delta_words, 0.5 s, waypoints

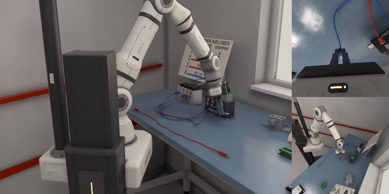R 329 458 1313, 25 97 -7, 26 0 97, 11. Base. Camera 539, -1 28 96, 100 2 0

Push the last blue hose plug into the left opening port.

R left 71 down 3 away 166 ccw 34 close 11 B500500500
